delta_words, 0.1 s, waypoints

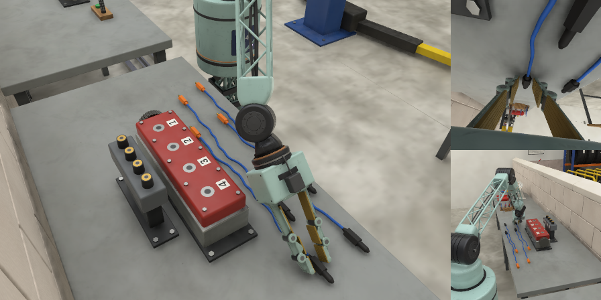R 202 769 437, 40 70 -59, 83 0 56, 39. Camera 798, 0 70 72, 100 0 0

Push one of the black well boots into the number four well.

R left 1 down 1 tipaway 0 close 10
